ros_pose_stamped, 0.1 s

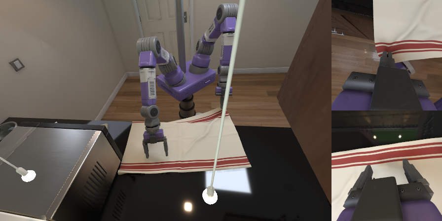R 430 -560 53, 43 -26 -86, -55 -84 -2, 88. L 410 -46 42, 34 -33 -88, -71 -71 0, 2. Camera 865 -706 754, -64 35 -68, 58 81 -13
right_pose: {position: {x: 0.4297, y: -0.5600, z: 0.0530}, orientation: {x: 0.925, y: -0.278, z: 0.251, w: 0.067}}
right_gripper: {position: 0.0883}
left_pose: {position: {x: 0.4100, y: -0.0455, z: 0.0422}, orientation: {x: 0.896, y: -0.371, z: 0.226, w: 0.093}}
left_gripper: {position: 0.0021}

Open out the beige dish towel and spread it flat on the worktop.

right_pose: {position: {x: 0.4319, y: -0.5610, z: 0.0525}, orientation: {x: 0.925, y: -0.277, z: 0.248, w: 0.074}}
left_pose: {position: {x: 0.4098, y: -0.0456, z: 0.0424}, orientation: {x: 0.896, y: -0.371, z: 0.226, w: 0.093}}
left_gripper: {position: 0.0043}
